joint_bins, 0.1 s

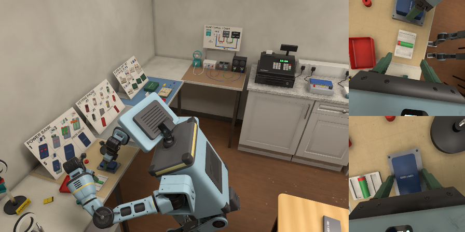R joints 117 24 -82 102 -113 96 86, 559 -84 888, 34 -7 -94, -19 -98 1, 76. L joints 110 26 -54 79 -87 102 -49, 581 114 970, -8 -41 -91, -98 20 0, 76. Torso joints 339. Camera -39 993 2084, 12 -81 -58, -99 -14 -1

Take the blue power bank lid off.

128 128 128 128 128 128 128 111 128 128 128 128 128 128 128 176 128
